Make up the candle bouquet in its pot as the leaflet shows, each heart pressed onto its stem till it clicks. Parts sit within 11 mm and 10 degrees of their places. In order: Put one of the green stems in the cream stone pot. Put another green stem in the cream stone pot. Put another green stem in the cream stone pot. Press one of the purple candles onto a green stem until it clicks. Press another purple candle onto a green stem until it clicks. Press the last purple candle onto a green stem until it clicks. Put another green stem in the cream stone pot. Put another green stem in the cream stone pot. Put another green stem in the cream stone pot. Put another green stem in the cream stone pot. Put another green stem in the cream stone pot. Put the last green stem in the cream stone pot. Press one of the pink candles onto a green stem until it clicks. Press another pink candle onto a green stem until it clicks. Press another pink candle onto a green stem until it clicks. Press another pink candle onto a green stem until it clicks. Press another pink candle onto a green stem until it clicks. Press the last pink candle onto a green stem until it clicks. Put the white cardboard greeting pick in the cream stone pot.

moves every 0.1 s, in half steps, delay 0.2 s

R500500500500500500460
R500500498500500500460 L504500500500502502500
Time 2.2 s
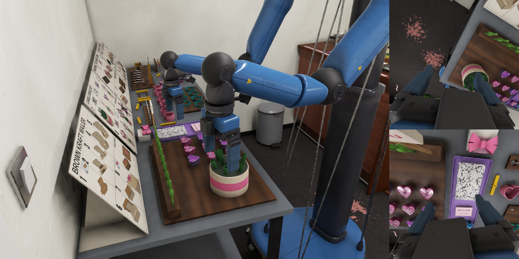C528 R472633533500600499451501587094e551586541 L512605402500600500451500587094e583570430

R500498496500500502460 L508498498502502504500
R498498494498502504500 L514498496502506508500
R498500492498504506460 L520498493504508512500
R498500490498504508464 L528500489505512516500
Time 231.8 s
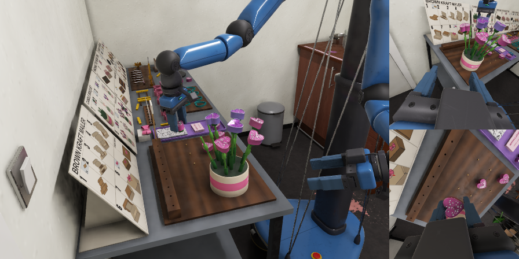C528 R481614471504599510548489587042e538549516 L566613394414536537539501592073e632590451

R513470462494470496500
R515470457494468498500
R519474457496468498500
R520476455496470498500
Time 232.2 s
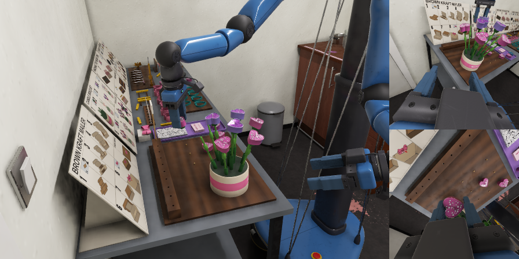C528 R483607462505600507526492596042e539545512 L566613394414536537539501592073e632590451

R524478453494470498500
R526482453494468500500
R528486453494470500500
R528490453496472500500
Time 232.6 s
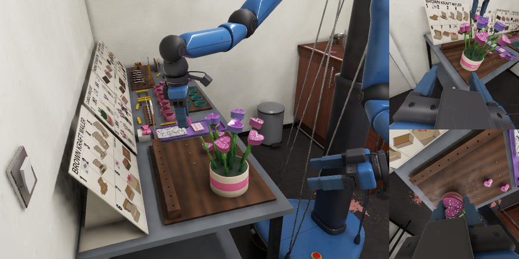C528 R488602452504600504502496600042e541540507 L566613394414536537539501592073e632590451

R529494457496474500500
R525500465496478500500
R521506475498484500500
R512510488
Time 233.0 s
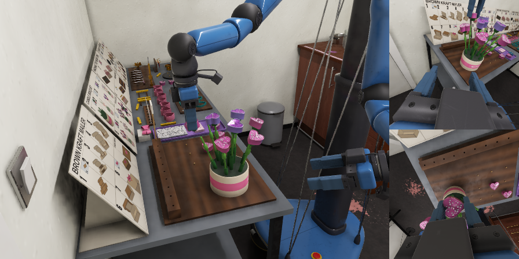C528 R494600442503600502481499598042e543535502 L566613394414536537539501592073e632590451

R506512498
R504508502
R502504502
hold
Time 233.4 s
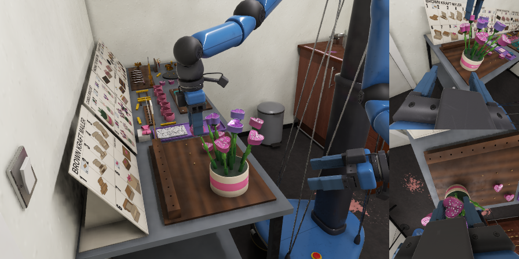C528 R497603439503600501476500597042e544534501 L566613394414536537539501592073e632590451

hold
R502502500
R504506502
R504508502
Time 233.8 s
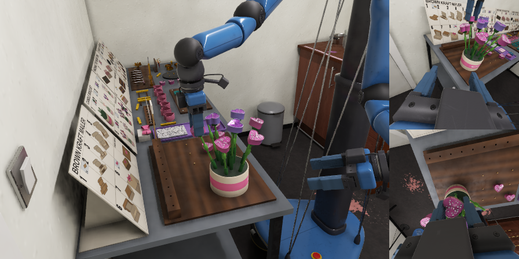C528 R497603440503600501476500597042e544534501 L566613394414536537539501592073e632590451

R502508502
R502506502
R504506502
R504506500
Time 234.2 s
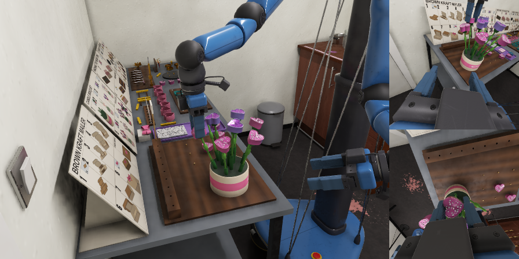C528 R497605440503600501476500597042e545535501 L566613394414536537539501592073e632590451

R504508500
R504506502
R504506502
R504506502
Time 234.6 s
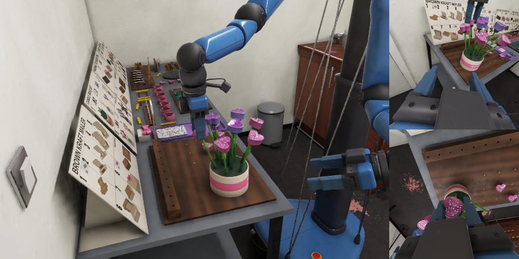C528 R498607440503600501476500597042e545537501 L566613394414536537539501592073e632590451

R504508502
R504510502
R506512502
hold
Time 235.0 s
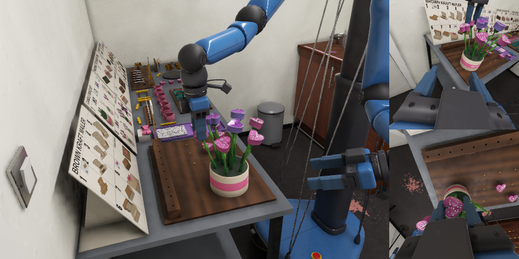C528 R499607440503600501476500597042e545537502 L566613394414536537539501592073e632590451

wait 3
R506514502
hold
hold
R504512502
R502508502
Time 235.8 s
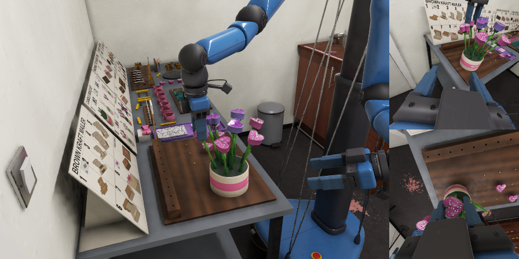C528 R499607440502600501476499597042e546538501 L566613394414536537539501592073e632590451

R502504502
R500500500
R500496500
R498494500
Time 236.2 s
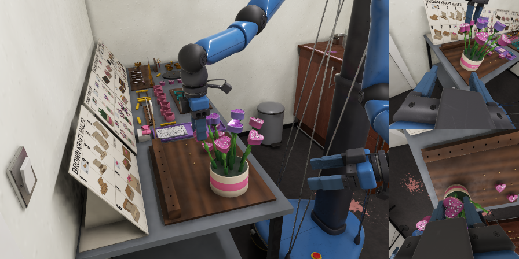C528 R498607440503600501476499597042e545537501 L566613394414536537539501592073e633590451

hold
hold
R502498500
hold
